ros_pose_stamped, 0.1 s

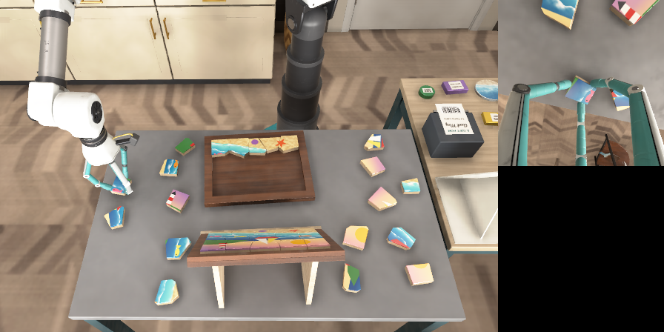R 112 -705 847, 0 0 -100, 67 -74 0, 42, tips 0 -27 199, 24 13 199, -25 14 199. Base. Camera 767 -687 1734, -48 29 -83, 53 85 -2
pose: {position: {x: 0.1116, y: -0.7048, z: 0.8465}, orientation: {x: 0.933, y: 0.359, z: -0.001, w: 0.001}}
gripper: {position: 0.0420}
thumb: {thumb_x: 0.0000, thumb_y: -0.0269, thumb_z: 0.1989}
index: {index_x: 0.0237, index_y: 0.0127, index_z: 0.1992}
middle: {middle_x: -0.0246, middle_y: 0.0142, middle_z: 0.1992}
base: {forward: 0.0000, left: 0.0000, turn_left: 0.000}

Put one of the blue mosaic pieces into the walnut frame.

pose: {position: {x: 0.1150, y: -0.6984, z: 0.8691}, orientation: {x: 0.945, y: 0.327, z: 0.000, w: 0.001}}
gripper: {position: 0.0272}
thumb: {thumb_x: 0.0000, thumb_y: -0.0237, thumb_z: 0.1986}
index: {index_x: 0.0173, index_y: 0.0104, index_z: 0.1978}
middle: {middle_x: -0.0168, middle_y: 0.0101, middle_z: 0.1973}
base: {forward: -0.0002, left: 0.0000, turn_left: 0.000}
